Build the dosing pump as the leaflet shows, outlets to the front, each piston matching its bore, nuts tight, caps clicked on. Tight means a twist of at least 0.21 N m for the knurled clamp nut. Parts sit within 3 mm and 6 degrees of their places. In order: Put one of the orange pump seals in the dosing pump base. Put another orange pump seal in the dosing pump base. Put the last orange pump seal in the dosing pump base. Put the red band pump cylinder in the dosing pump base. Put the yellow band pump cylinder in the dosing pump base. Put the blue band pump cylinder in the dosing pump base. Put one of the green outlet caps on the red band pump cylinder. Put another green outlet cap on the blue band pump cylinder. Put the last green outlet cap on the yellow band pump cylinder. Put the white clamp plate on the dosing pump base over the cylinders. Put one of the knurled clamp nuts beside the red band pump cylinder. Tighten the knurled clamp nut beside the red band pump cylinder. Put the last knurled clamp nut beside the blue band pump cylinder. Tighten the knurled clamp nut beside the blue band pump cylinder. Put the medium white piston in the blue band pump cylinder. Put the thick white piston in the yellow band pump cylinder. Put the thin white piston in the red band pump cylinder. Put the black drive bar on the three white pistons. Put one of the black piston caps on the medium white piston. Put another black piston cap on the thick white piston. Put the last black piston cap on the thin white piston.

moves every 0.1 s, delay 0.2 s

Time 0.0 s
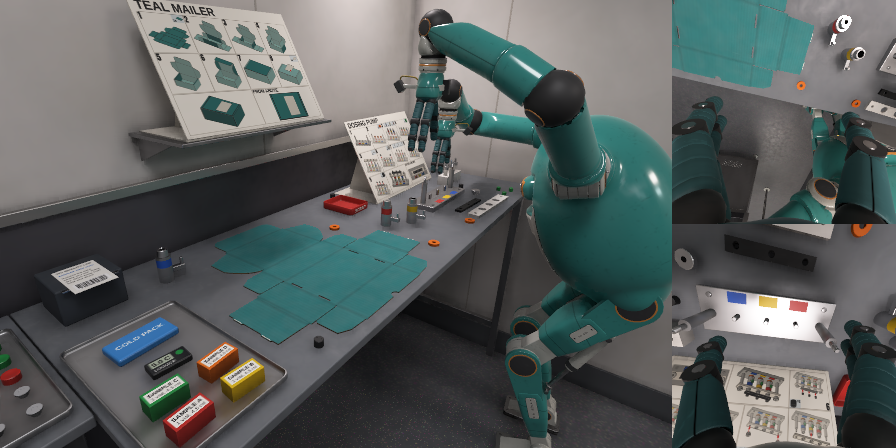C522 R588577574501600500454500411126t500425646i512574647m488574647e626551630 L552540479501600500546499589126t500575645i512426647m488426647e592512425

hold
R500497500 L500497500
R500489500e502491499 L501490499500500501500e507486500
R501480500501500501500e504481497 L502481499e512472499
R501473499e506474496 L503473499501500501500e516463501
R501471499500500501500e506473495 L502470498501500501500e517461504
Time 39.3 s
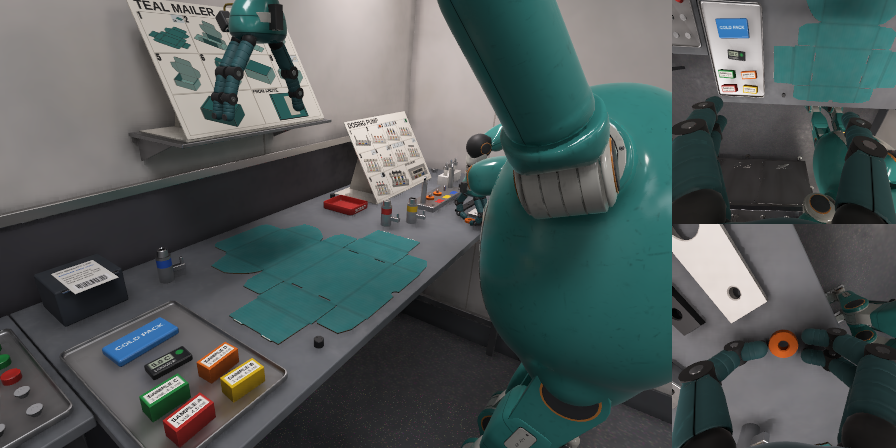C522 R600612530500600499537499407032t500475630i512525631m488524631e670526540 L472513402501600500562499578126t500575645i512426647m488426647e522467348

Rt500503500i500495500m500495500
Rt500503500i500495500m500495500
Rt500499500i500499500m500495500
Rt500500499i500499499m500499499
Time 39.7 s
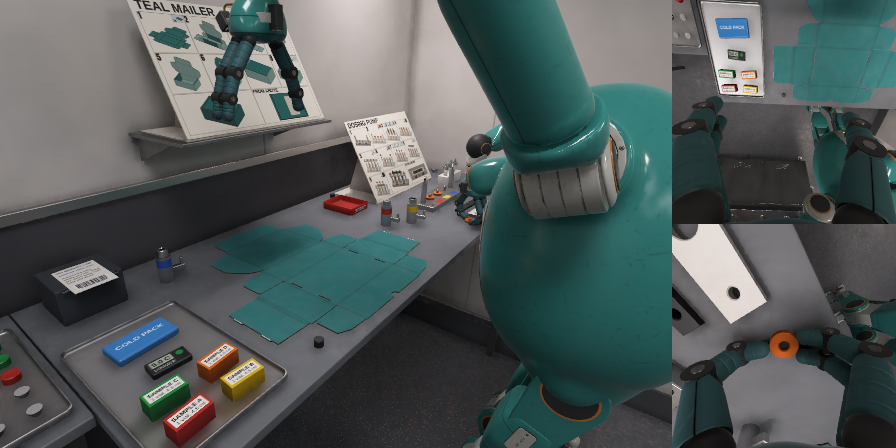C522 R600612530500600499537500407025t500477630i512519631m488519631e670526540 L472513402501600500562499578126t500575645i512426647m488426647e522467348

Rt500502498i500498498m500499498
R500499501t500505497i500497498m500499498
R500489501t500504498i500497499m500498499
R500479503t500504499i500496499m500497500
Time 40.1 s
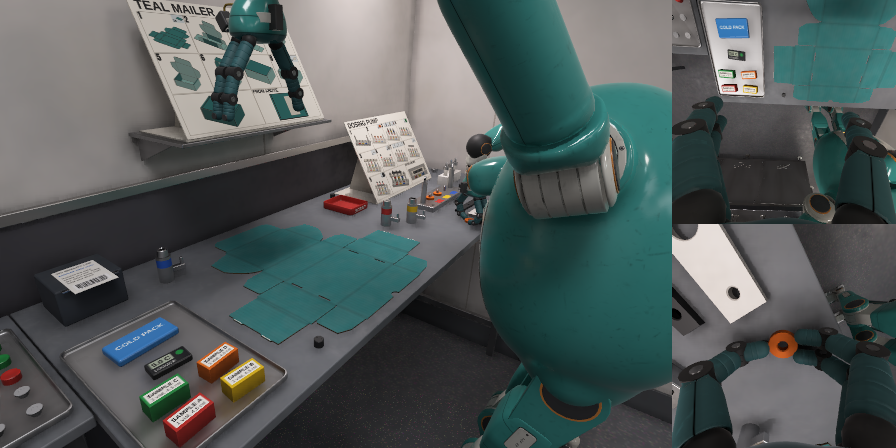C522 R600612530500600499537500407023t500477630i512518631m488517630e670526540 L472513402501600500562499578126t500575645i512426647m488426647e522467348

R499478512500501500500
R499482522500502500500t500504499m500497499
R498488535500503499500e501490499
R497494545500503500500m500497498
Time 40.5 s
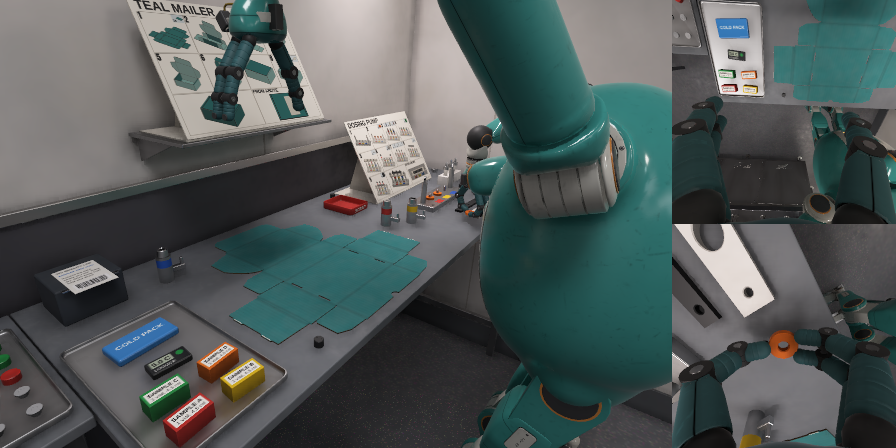C522 R600606532500600500536500407022t500478629i512518631m488517631e671522539 L472513401501600500562499578126t500575645i512426647m488426647e522467348

R497497549500503500500m500496498
R498499549500504500500
R497497550501504500500
R497497549501504500500i500495498
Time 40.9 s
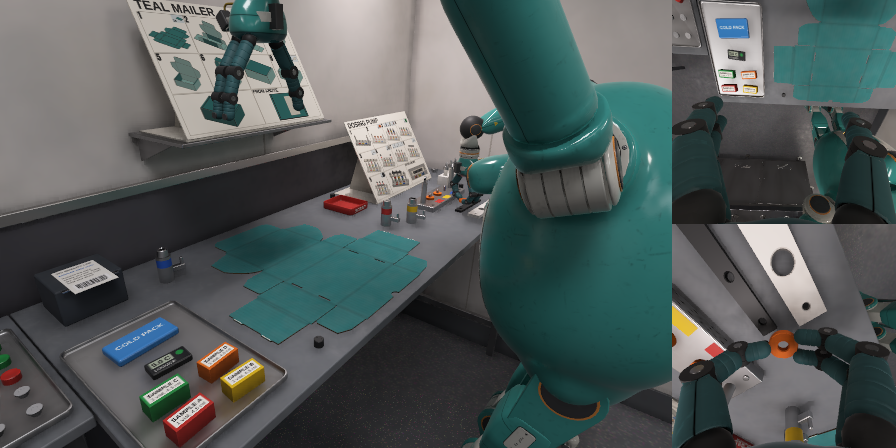C522 R599602547500600500533500405022t500478629i512518631m488517631e670520539 L472513402501600500562499578126t500575645i512426647m488426647e522466348

R497497549500504500500t500505498
R497497549501504500500
R497497549501504500500
R498497548501503500500
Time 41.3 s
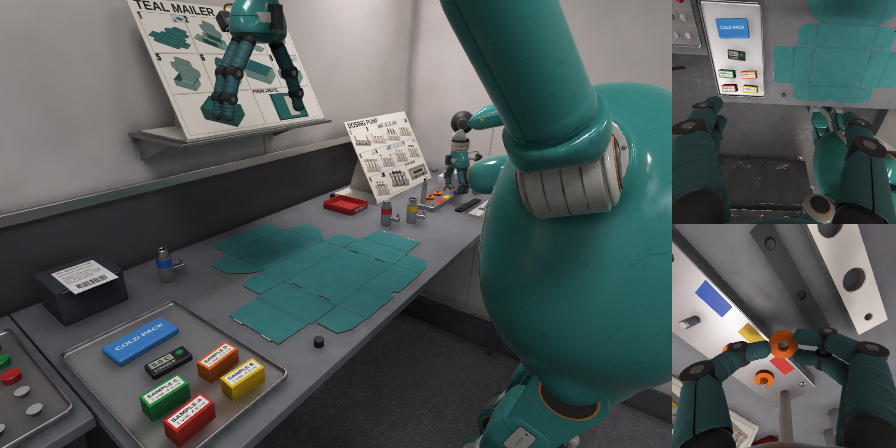C522 R598601571500600499526499403022t500478629i512518631m488516631e665524542 L472513402501600500562499578126t500575645i512426647m488426647e522467348

R498497540501503500500
R498498530
R499500516
R499500505501501500500
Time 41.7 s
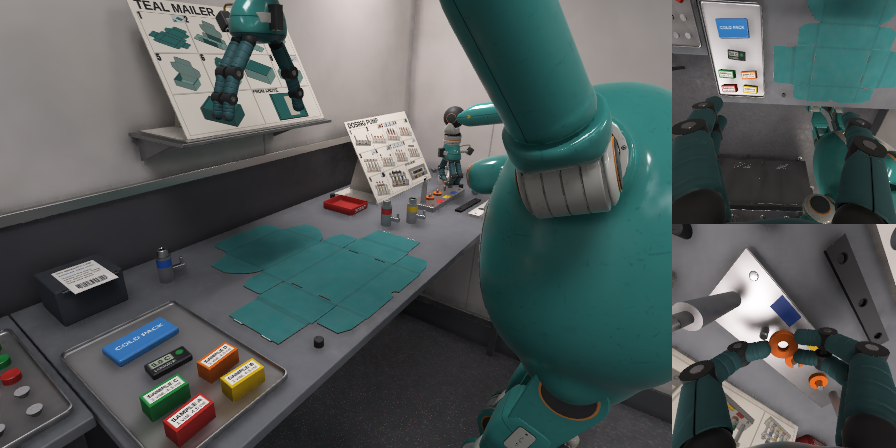C522 R597600591500600499521499402022t500478629i512518631m488516631e654529544 L472513402501600500562499578126t500575645i512426647m488426647e522467348

hold
hold
hold
R500506500
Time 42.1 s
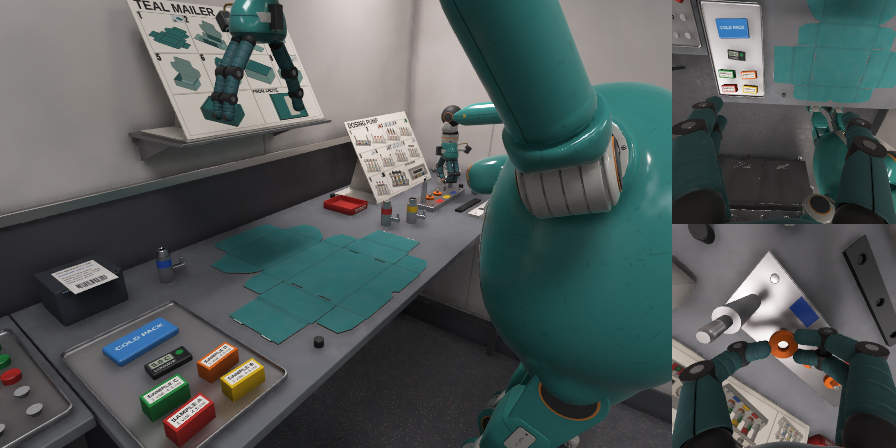C522 R597600595500600500520500402022t500478629i512518631m488516631e651530545 L472513402501600500562499578126t500575645i512426647m488426647e522467348

R499512500
R499514500
R499512500
R500513500
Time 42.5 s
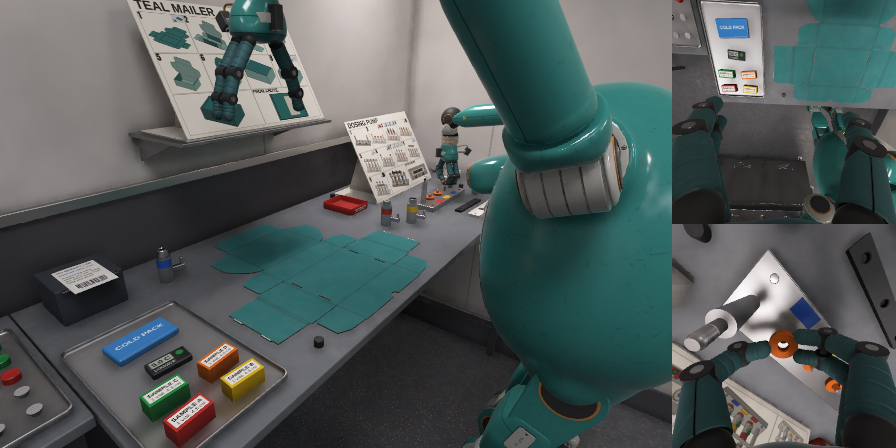C522 R597602595500600500520500402022t500478629i512518631m488517631e651531545 L472513402501600500562499578126t500575645i512426647m488426647e522467348

R500514499
R500509499
hold
hold
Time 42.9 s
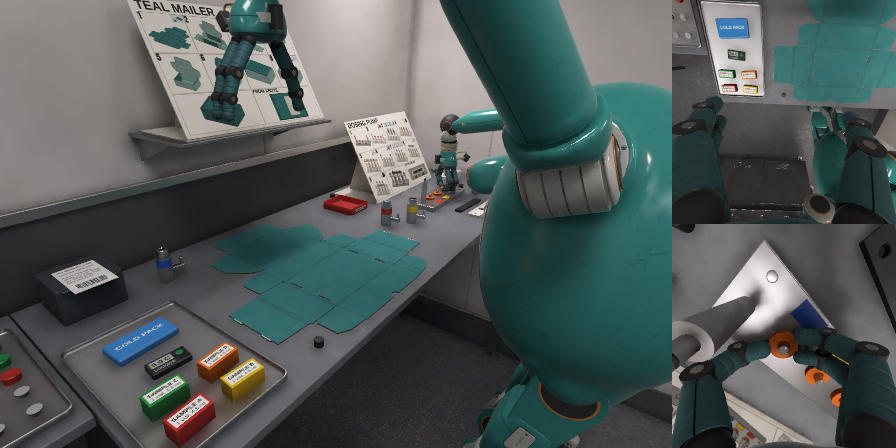C522 R596608595500600500520500402022t500478629i512518631m488517631e650534545 L472513402501600500562499578126t500575645i512426647m488426647e522467348

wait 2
Rt500502499i500497499m500498499
Rt500501500i500499500m500499500
Rt500498500i500502500m500502500
R499500500t500497500i500503500m500503500
Rt500496500i500505500m500505500
Rt500492501i500509500m500511500
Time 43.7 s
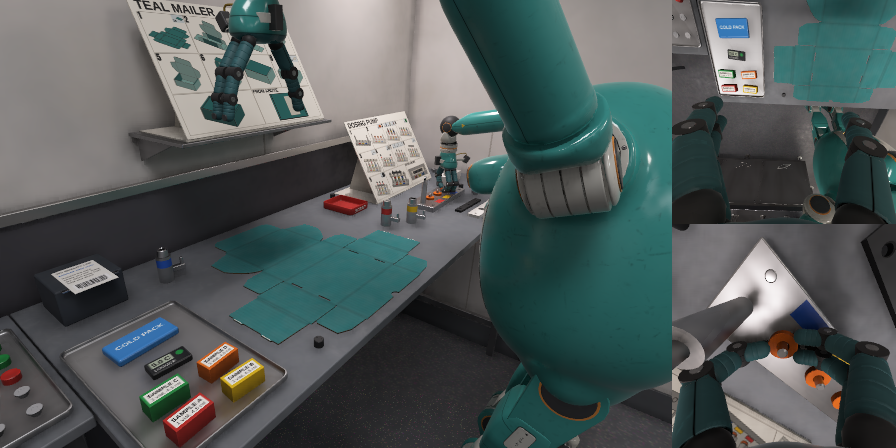C522 R596608595500600500520500402023t500478629i512518631m488516630e650534545 L472513401501600500562499578126t500575645i512426647m488426647e522467348

R500500500t500493502i500510500m500511500
Rt500494502i500509500m500510500
Rt500496501i500503500m500503500
Ri500499500
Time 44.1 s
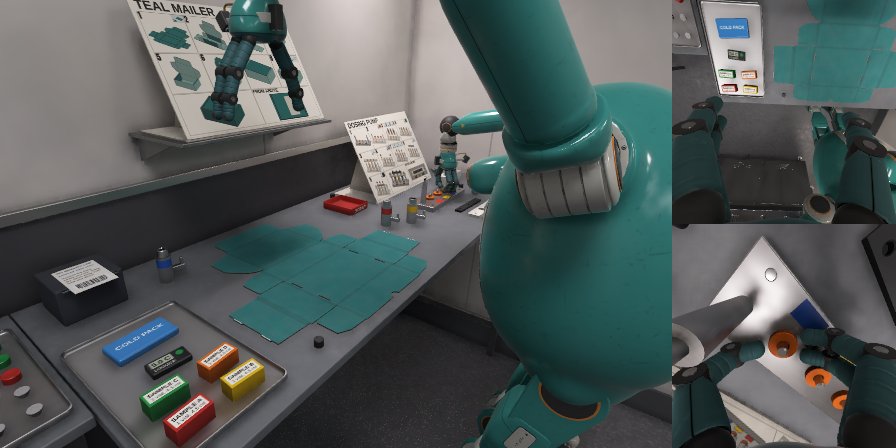C522 R596608595500600500520500402037t500471630i512526631m488525630e650534545 L472513402501600500562499578126t500575645i512426647m488426647e522467348

Rt500498500m500498500
hold
Rt500503500
hold
R500495500
R500485500t500502499i500498500m500499500
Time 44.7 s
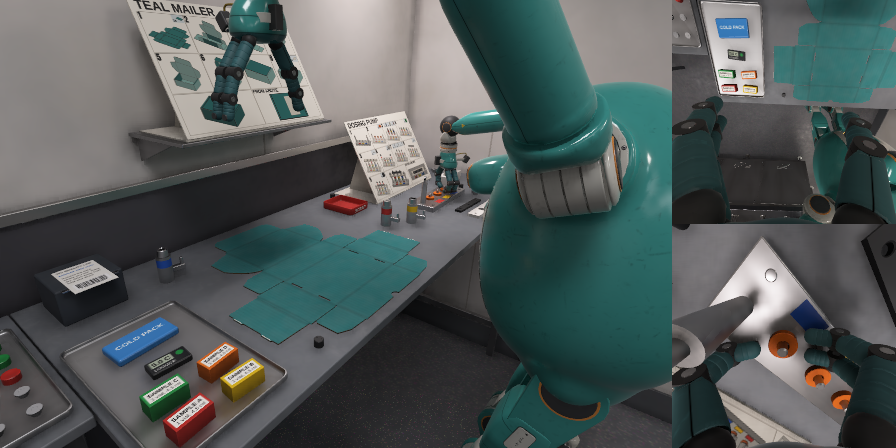C522 R596608595500600500520500402043t500468630i512528631m488528630e650534545 L472513401501600500562499578126t500575645i512426647m488426647e522467348

R500482500t500501500i500499500
R500490500i500501500
Ri500501500
hold
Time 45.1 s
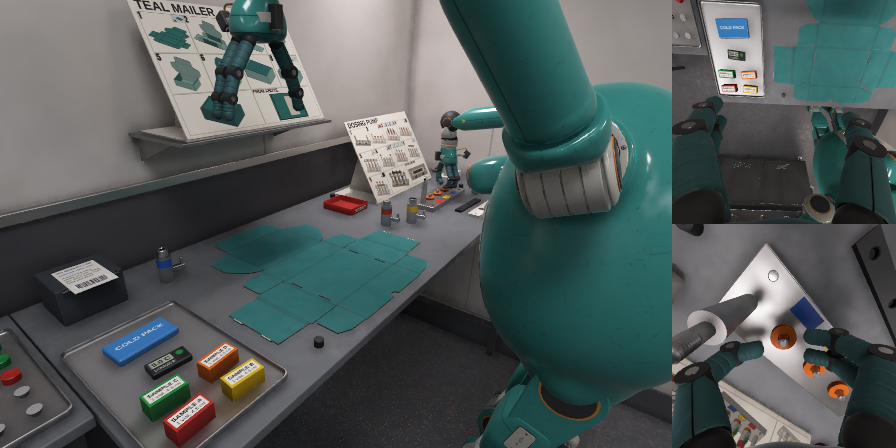C522 R596603595500600500520500402039t500471629i512526630m488527630e651532545 L472513402501600500562499578126t500575645i512426647m488426647e522467348

hold
hold
R500485500
R500468499
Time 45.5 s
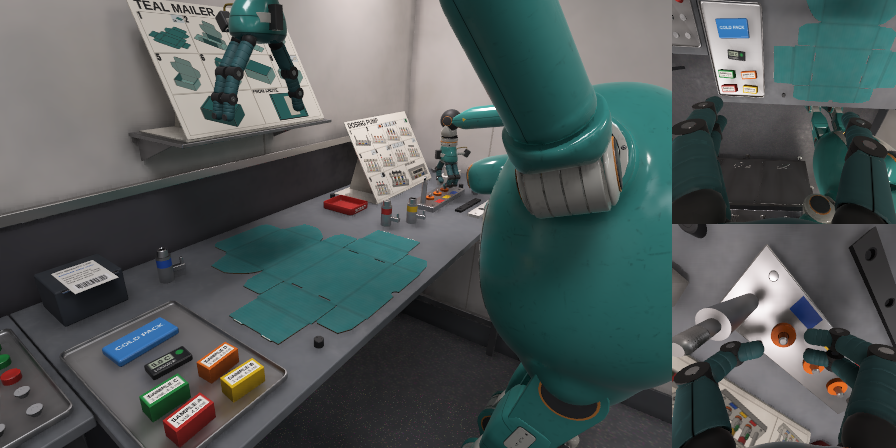C522 R596603595500600500520500402039t500471630i512527631m488527630e651532545 L472513402501600500562499578126t500575645i512426647m488426647e522467348

R497457496
R492456491t500497499i500503500m500503500
R482465481500498500500
R474477471500496500500t500498500i500502500
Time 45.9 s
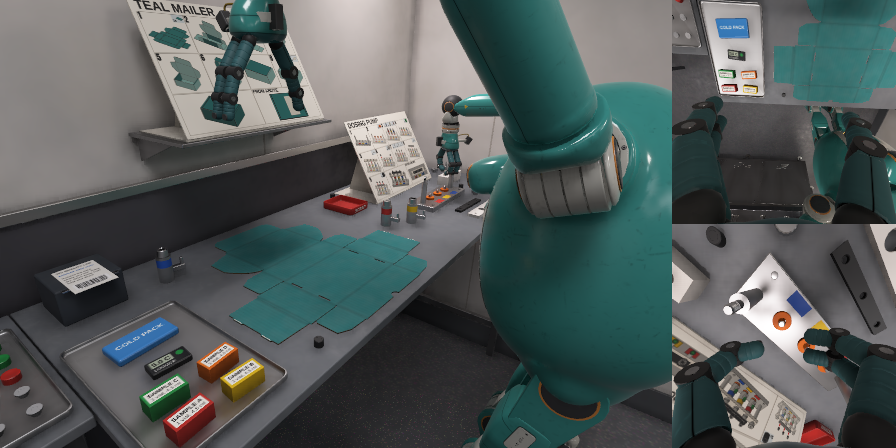C522 R595589594499600500520500402039t500471630i512527631m488527630e652526545 L472513402501600500562499578126t500575645i512426647m488426647e522467348

R469490465500496499500
R467499462500496499500
R466504462499496500500
R466504462499496500500
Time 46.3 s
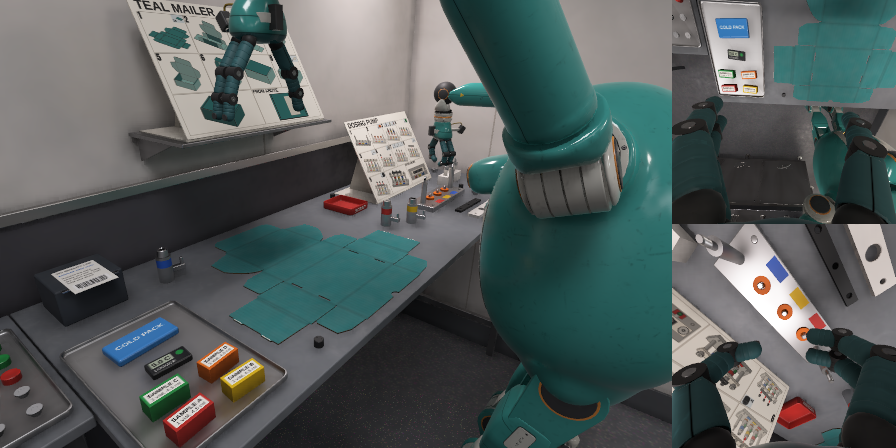C522 R584580581500600501525501403044t500469629i512530631m488530630e651522545 L472513402501600500562499578126t500575645i512426647m488426647e522467348

R466503462500496500500e480502502
R466503462500496500500
R466503462499496501500
R466502462500496501500
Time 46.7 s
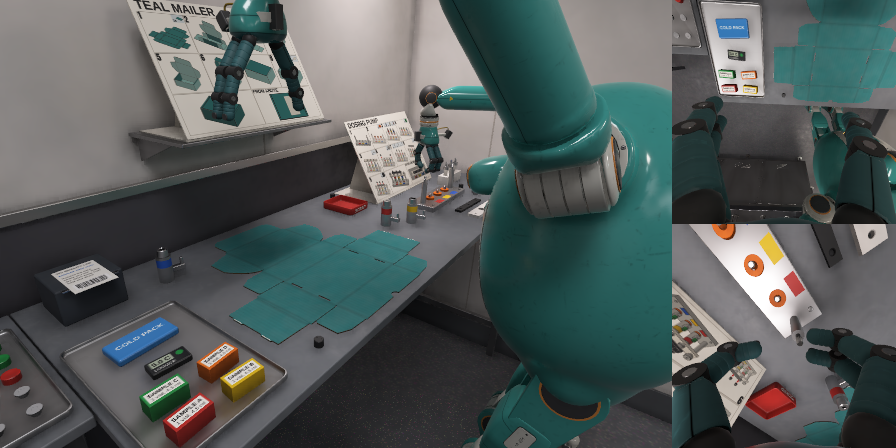C522 R569582564500600501531500405044t500469630i512530631m488530630e643524545 L472513402501600500562499578126t500575645i512426647m488426647e522467348

R466503462500496500500
R466504462500496500500
R466504462500496500500
R466503462499496500500
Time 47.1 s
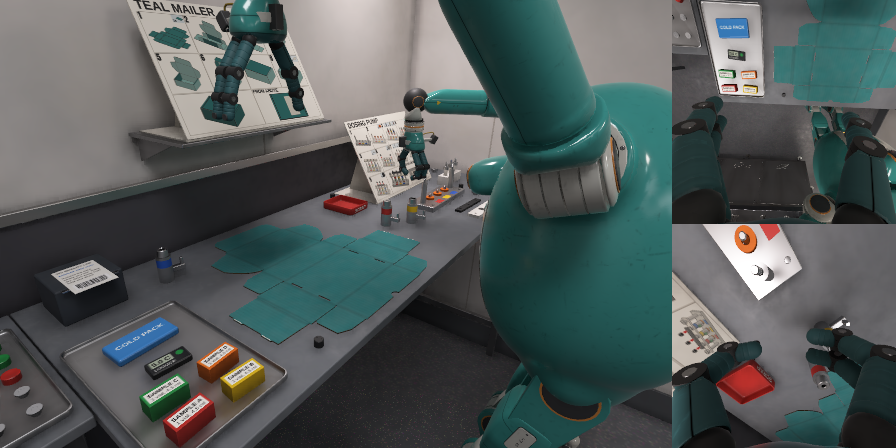C522 R554583548500600500537500407044t500469630i512530631m488530630e631527545 L472513402500600500562499578126t500575645i512426647m488426647e522467348

R466503462499496500500
R468504464500496501500
R476510474500497501500
R486514484
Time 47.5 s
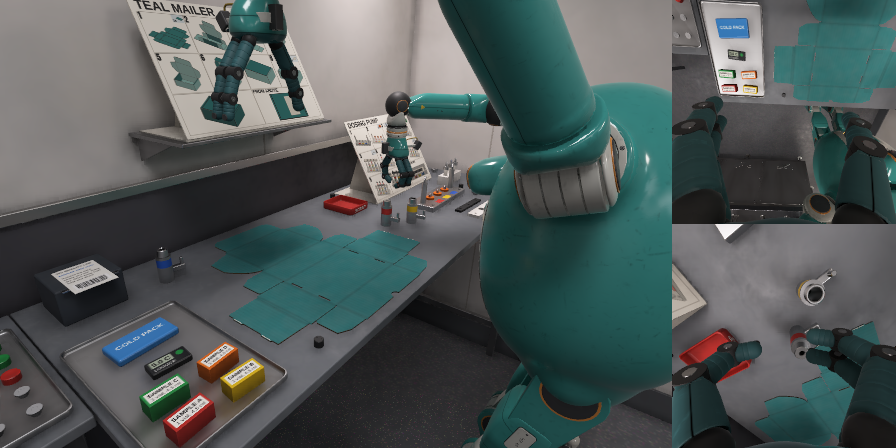C522 R540584531500600500542500409044t500469630i512530631m488530630e616530542 L472513402501600500562499578126t500575645i512426647m488426647e522467348

R494511493500499500500
hold
hold
hold
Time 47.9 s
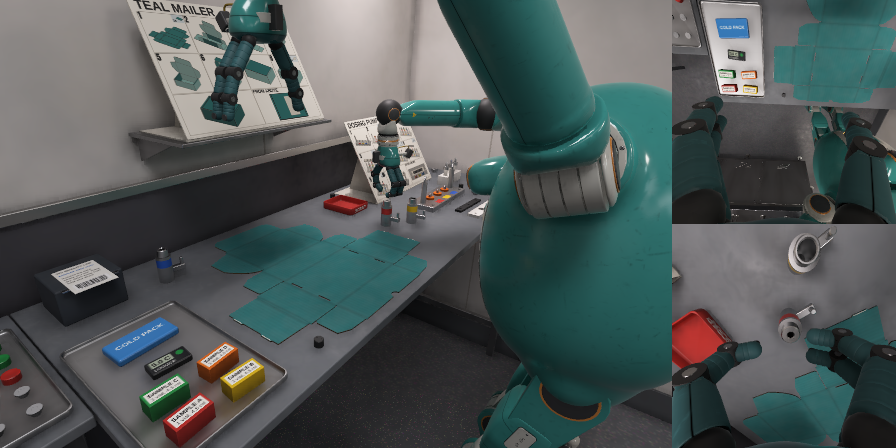C522 R534589525500600500544500410044t500469630i512530631m488530630e608532539 L472513402501600500562499578126t500575645i512426647m488426647e522467348

hold
R502507496
R504515493
R503520494
R501521498
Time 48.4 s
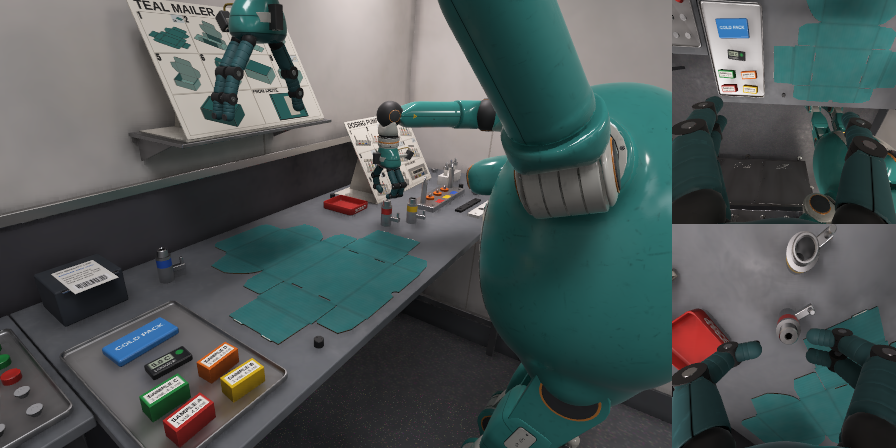C522 R535591524500600500544500410044t500469630i512530631m488530630e608533539 L472513402501600500562499578126t500575645i512426647m488426647e522467348

R501519500
R501515500t500506500i500496500m500496500
R500509500t500507500i500495500m500495500
Ri500495500
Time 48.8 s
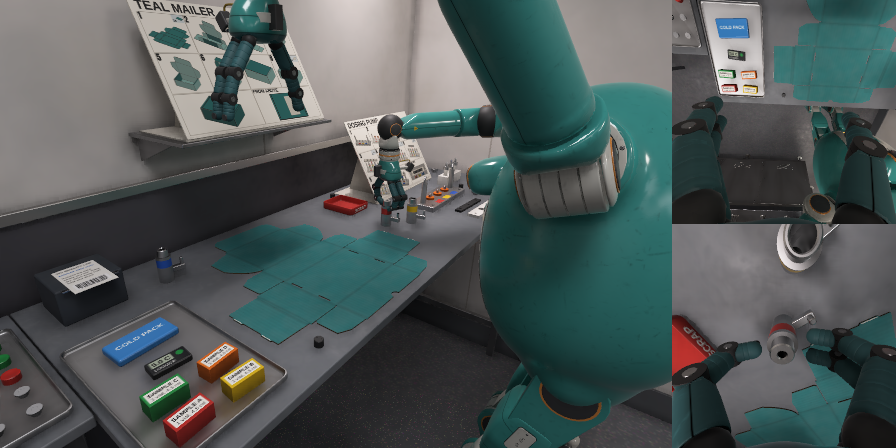C522 R535599523500600500544500410044t500469630i512530631m488530630e609537539 L472513402501600500562499578126t500575645i512426647m488426647e522467348

Ri500495500m500495500
Rt500497500i500495500m500495500
Ri500495500
Ri500495500m500495500
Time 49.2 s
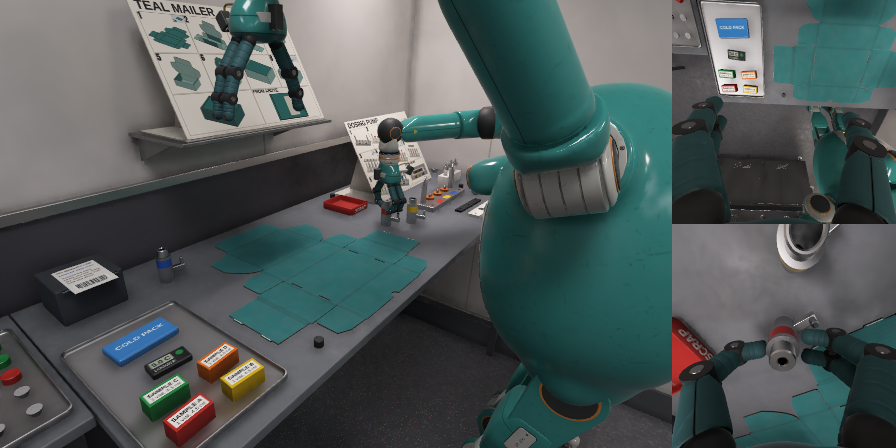C522 R535601523500600500544500410032t500475630i512524630m488524630e609538539 L472513402501600500562499578126t500575645i512426647m488426647e522467348

Ri500495500m500495500
Ri500495500
Ri500499500m500495500
Ri500501500m500495501
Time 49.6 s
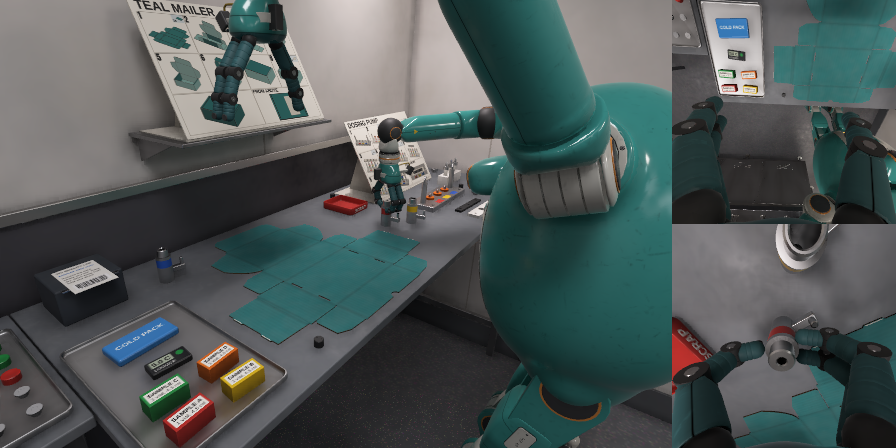C522 R535601523500600500544500410030t500472630i512519631m488519630e609539539 L472513402501600500562499578126t500575645i512426647m488426647e522467348

Rm500495500
Rt500505499i500497499m500499499
R500499501t500509497i500494497m500497497
R500489501t500509497
R501477501i500495498m500495497
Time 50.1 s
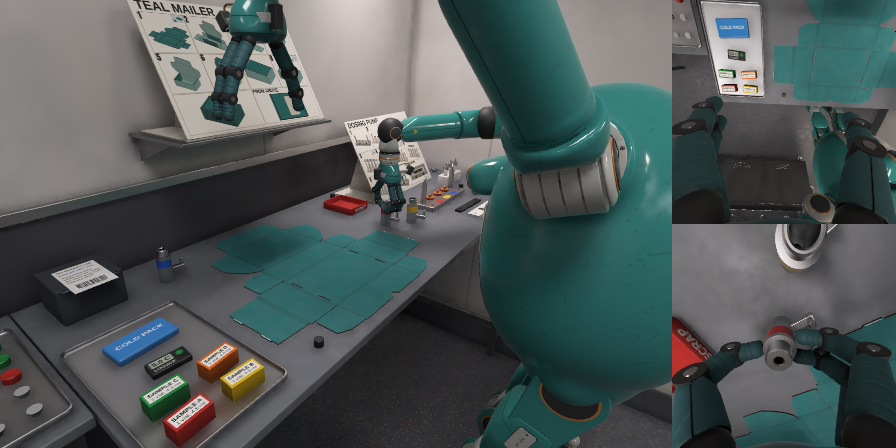C522 R535600523500600500544500410028t500472630i512518631m488515631e609538539 L472513401501600500562499578126t500575645i512426647m488426647e522467348

R503470504t500508497i500493497m500494497
R507472508500501500500t500509497i500492498m500494498
R514475516t500508497i500493498m500494498
R521475525500501500500t500500503i500500503m500500503
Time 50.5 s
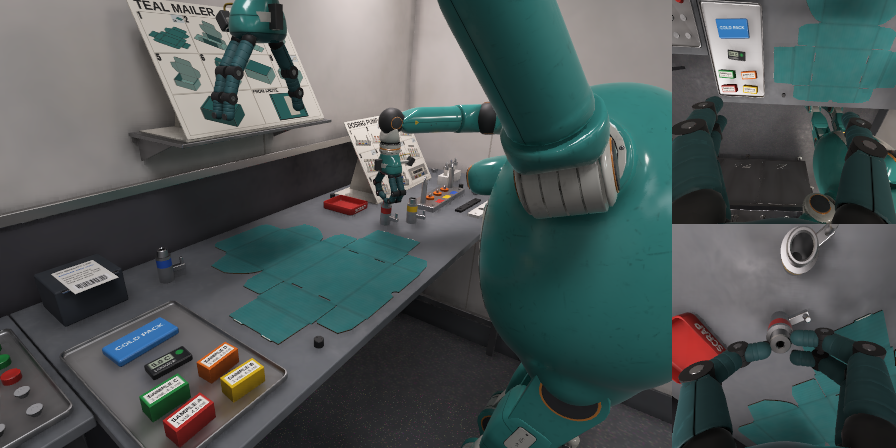C522 R536592524500600500544500410016t500480627i512513629m488512628e610534540 L472513402500600500562499578126t500575645i512426647m488426647e522467348

R528478532500502499500t500501504i500498503m500499503
R532481536499502499500t500502504i500498503m500499503
R533482537499502500500t500505501i500496501m500496501
R533482538500502500500t500506500i500496500m500495500
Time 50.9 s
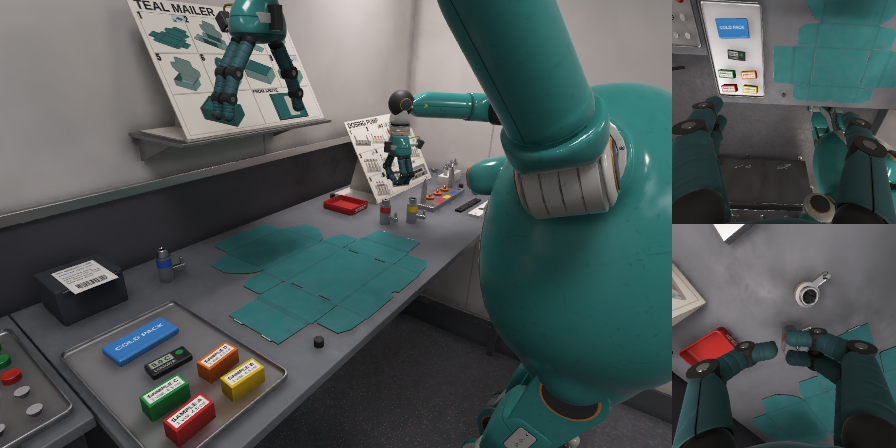C522 R544582534500600500542500409008t500485628i512509630m488509630e619528543 L472513402501600500562499578126t500575645i512426647m488426647e522467348

R533482538t500506500
R533483538500502499500t500505500m500498500
R533483538t500500499
R533485538500502500500t500504497i500495498m500495498
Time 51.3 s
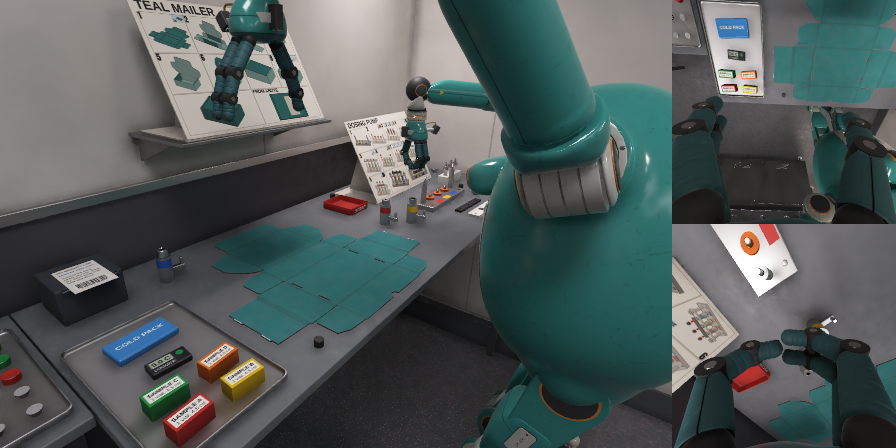C522 R559574550500600500540500408000t500491630i512505631m488505630e634523545 L472513402501600500562499578126t500575645i512426647m488426647e522467348

R531497536t500509493i500492495m500492495
R527512531500501500500t500511492i500490494m500490494
R518528520m500492495
R509537510t500508495i500493496m500494496e506509500
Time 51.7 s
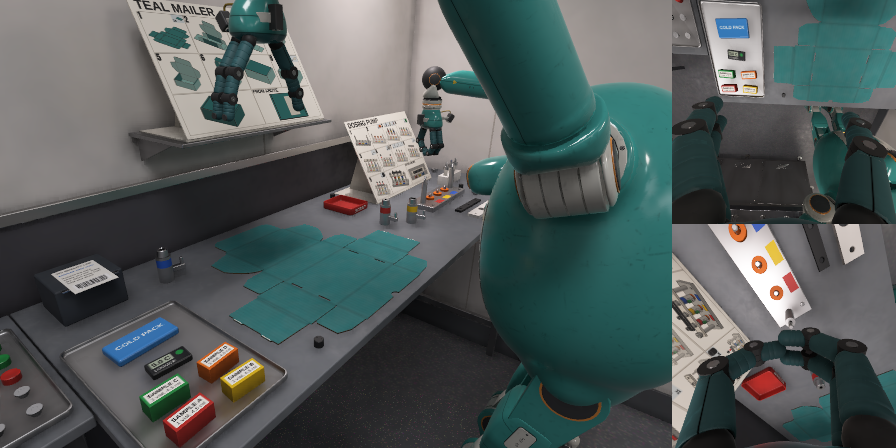C522 R573569566499600500538500407000t500494628i512502630m488502630e645520545 L472513401501600500562499578126t500575645i512426647m488426647e522467348

R502538503t500507496i500495497m500495497
R500531501
R500519500t500506497
Ri500496497m500496497
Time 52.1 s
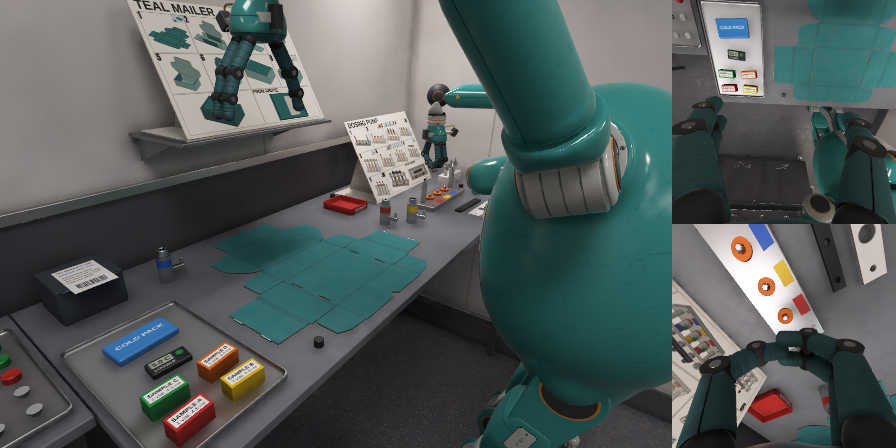C522 R578583572500600499537500407000t500496627i512501629m488501629e648523545 L472513402500600500562499578126t500575645i512426647m488426647e522467348

hold
hold
Ri500495497m500495497
hold
hold
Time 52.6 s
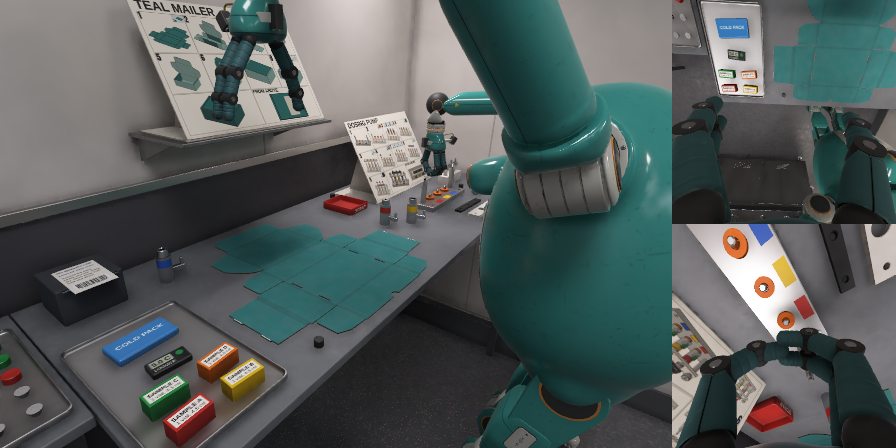C522 R578588572500600500537500407000t500496627i512501629m488501629e648525545 L472513402501600500562499578126t500575645i512426647m488426647e522467348

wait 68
R500498499
R496488495500499500500t500502498i500499498m500499498
R489479489500498500500t500491501i500512501m500512501
R479485479500494500500t500477502i500519501m500519501
R469497469500490499500t500478503i500523502m500523502
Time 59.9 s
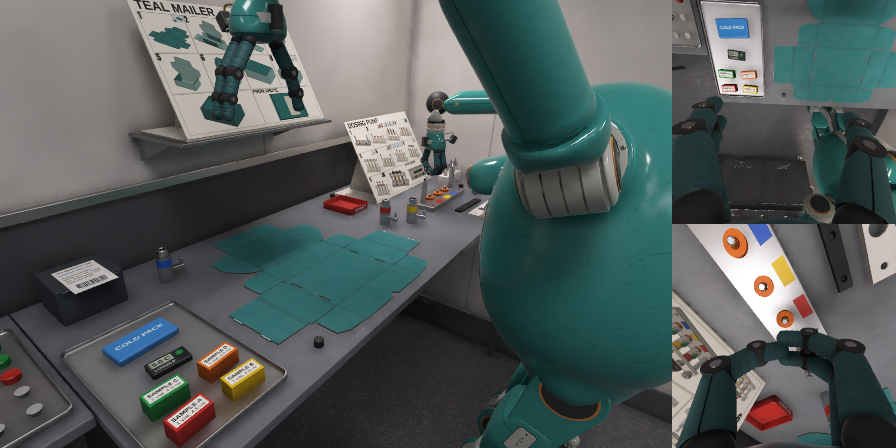C522 R577585571499600500538500407000t500496627i512502629m488502629e648525545 L472513402501600500562499578126t500575645i512426647m488426647e522467348

R465505465500489499500t500481503i500519501m500519501
R465506465500489500500t500490502i500513501m500513501
R465507465500489500500i500507500m500507500
R465507465500489500500
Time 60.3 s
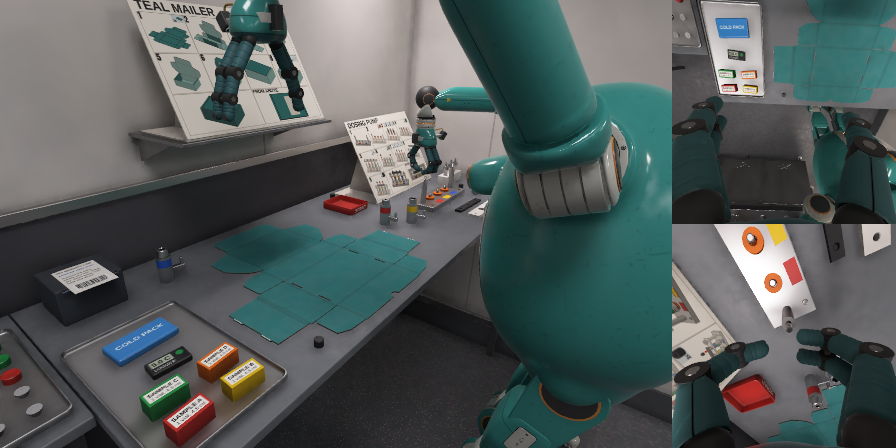C522 R565582560500600500549500413032t500474630i512523631m488523631e639525546 L472513402501600500562499578126t500575645i512426647m488426647e522467348

R465507465500489500500t500499500
R465506465500489501500t500500499
R465507465500490501500
R467506466500490500500
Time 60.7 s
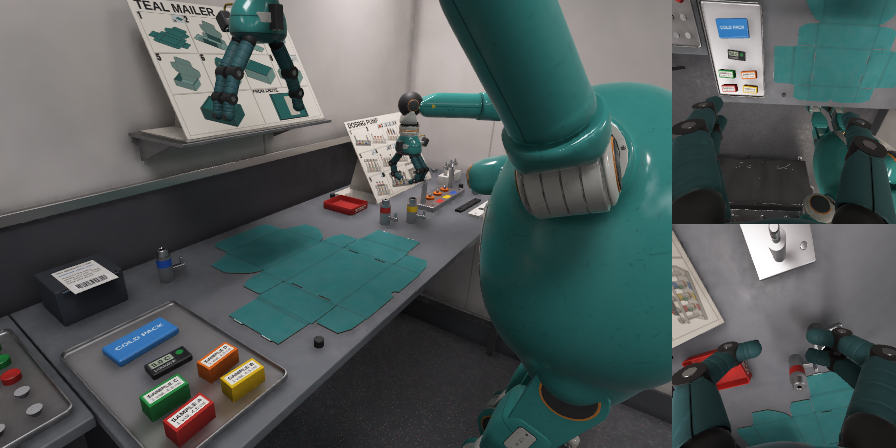C522 R550585544500600500563500422044t500468631i512530631m488530631e625529544 L472513402501600500562499578126t500575645i512426647m488426647e522467348

R472505472500491500500t500500499
R479504479500493500500
R489503489
hold
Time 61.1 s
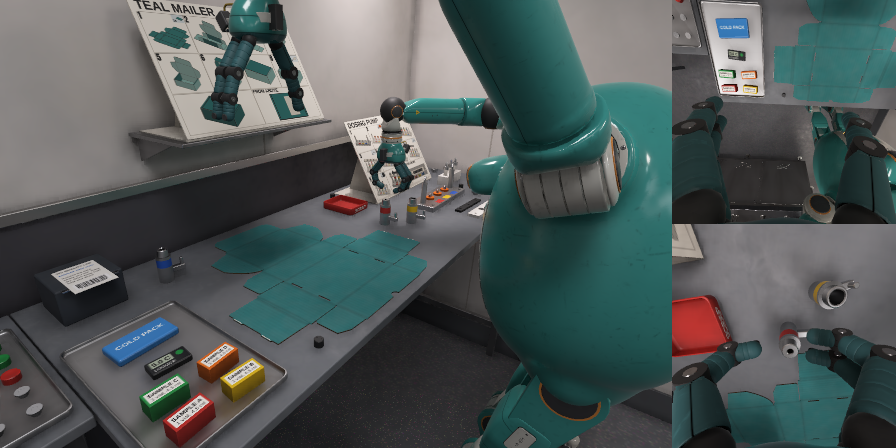C522 R536588530500600500574500432044t500469630i512530631m488530631e611532540 L472513402501600500562499578126t500575645i512426647m488426647e522467348

R500500500
hold
hold
R502507496500501501500
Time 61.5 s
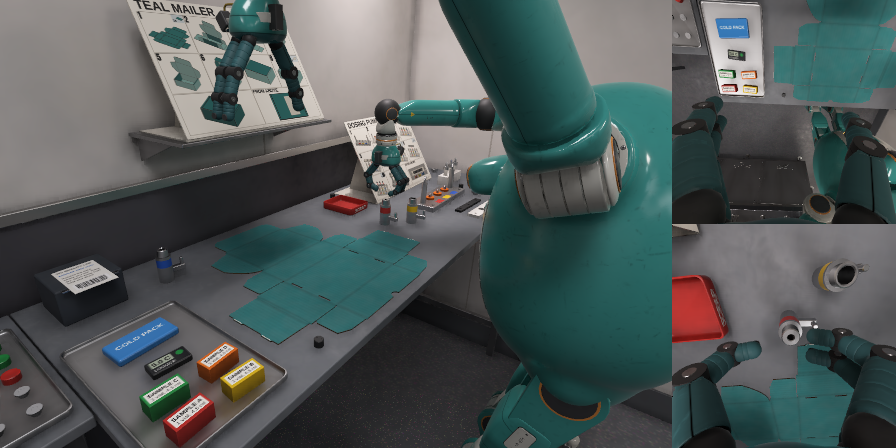C522 R533589527500600500575500434044t500469629i512530631m488530631e608532539 L472513402501600500562499578126t500575645i512426647m488426647e522467348

R504514493
R504520495500501500500
R501521498
R500519499
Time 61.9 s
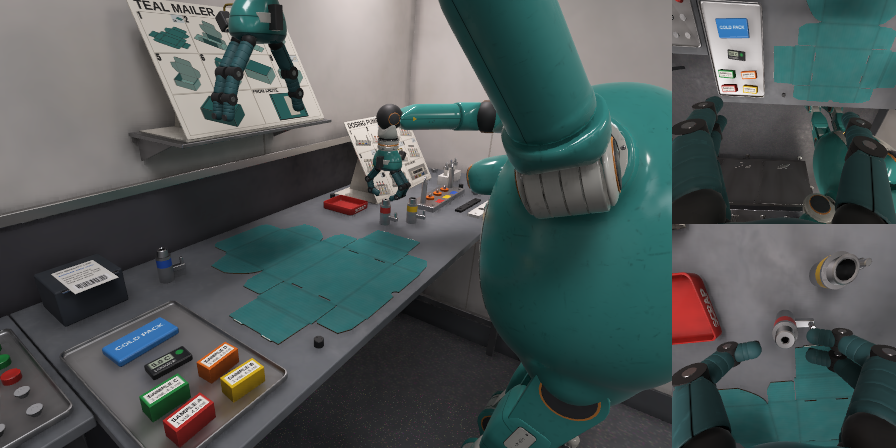C522 R534592525500600500575500434044t500469629i512530631m488530631e609534539 L472513402501600500562499578126t500575645i512426647m488426647e522467348

R500515500t500505500i500496500m500496500
R500509500t500506500i500495500m500495500
R500504500i500495500m500495500
Rt500504500i500495500m500495500
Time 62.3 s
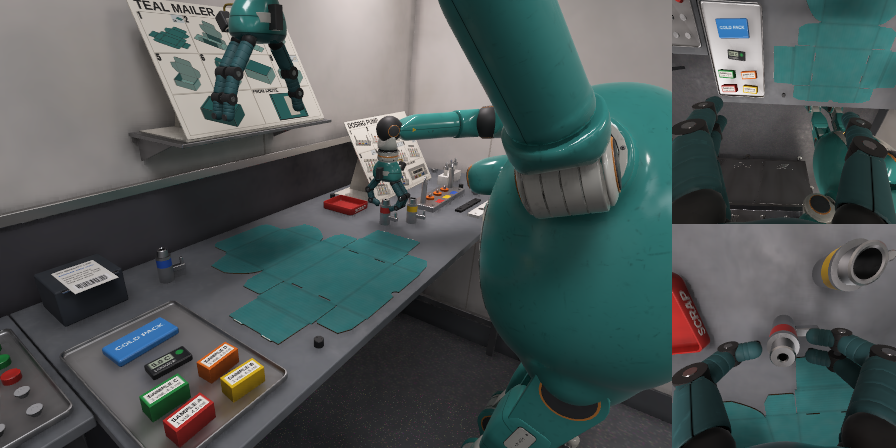C522 R535600525500600500574500433041t500471629i512528631m488528631e609538539 L472513402501600500562499578126t500575645i512426647m488426647e522467348

Ri500495500m500495500
Rt500502500i500495500m500495500
Rt500497500i500495500m500495500
Rt500497500i500495500m500495500
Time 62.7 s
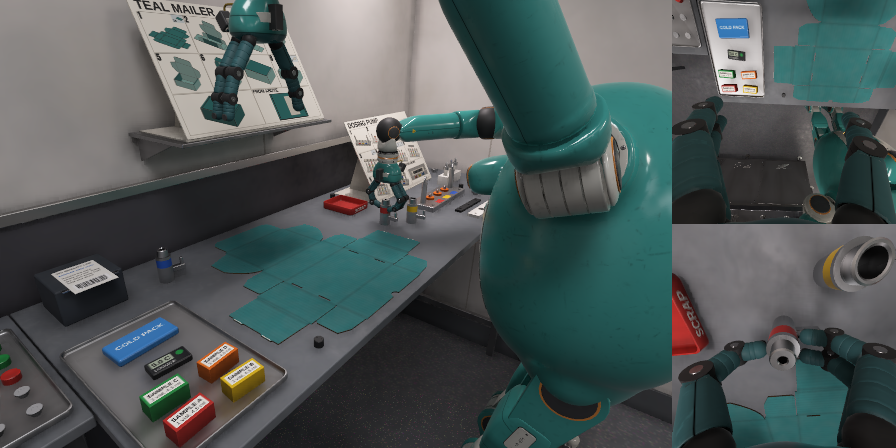C522 R535601525500600500574500433030t500475630i512522631m488522631e609539538 L472513402501600500562499578126t500575645i512426647m488426647e522467348

Ri500498500m500495500
Ri500501500m500495500
Rt500502500i500499500m500499500
Rt500508498i500495498m500497498
Rt500512495i500491496m500494496
